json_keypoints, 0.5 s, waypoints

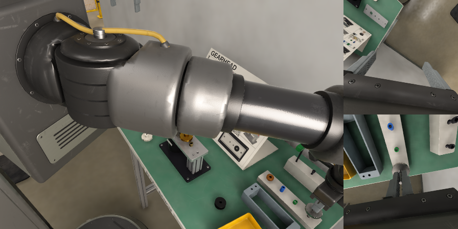R 396 -648 910, 0 0 -100, 92 -40 0, 7. L 583 188 1256, 0 0 -100, 0 100 0, 110. Base. Camera -92 -473 1554, 61 41 -68, 55 -83 0
{"right": {"points": [396.3, -647.7, 1029.9, 383.6, -642.3, 909.9, 408.5, -653.3, 909.9]}, "left": {"points": [582.7, 187.7, 1376.4, 582.7, 252.7, 1256.4, 582.7, 122.7, 1256.4]}, "base": [0.0, 0.0, 0.000]}

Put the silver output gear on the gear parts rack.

{"right": {"points": [396.4, -647.1, 1023.2, 387.2, -643.2, 903.2, 405.5, -651.2, 903.2]}, "left": {"points": [582.4, 188.1, 1376.4, 582.4, 253.1, 1256.4, 582.4, 123.1, 1256.4]}}
